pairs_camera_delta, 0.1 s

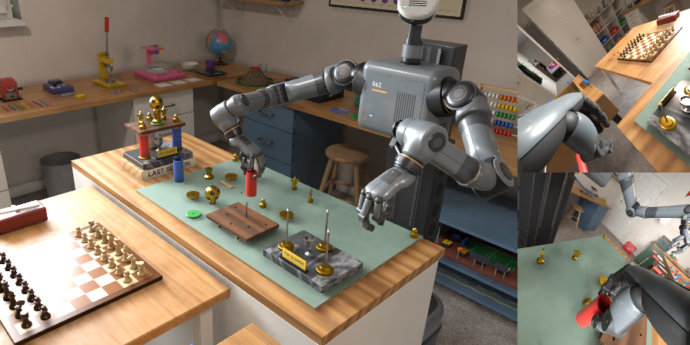R -25 0 1654, -1 92 40, 83 22 -50, 31, tips 17 23 123, 26 71 124, 6 70 124, -13 41 59. L 268 113 1112, -2 91 41, 88 -18 43, 20, tips 17 -29 123, 25 -65 125, 6 -65 124, -13 -40 67. Base. Camera 799, 2 -91 -40

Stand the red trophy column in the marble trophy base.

R: position x=+14 y=-5 z=-47 rotation rx=-0.2 ry=+3.2 rz=+1.2 grip=-15 thumb thumb_x=+1 thumb_y=+15 thumb_z=-3 index index_x=-1 index_y=-7 index_z=-1 middle middle_x=+0 middle_y=-6 middle_z=-2 ring ring_x=+0 ring_y=+1 ring_z=-2 | L: position x=+0 y=+0 z=+0 thumb thumb_x=+0 thumb_y=+1 thumb_z=+0 index index_x=+0 index_y=+0 index_z=+0 middle middle_x=+0 middle_y=+1 middle_z=+0 ring ring_x=+0 ring_y=+0 ring_z=+0 | base forward=+0 left=+0 turn_left=+0.0
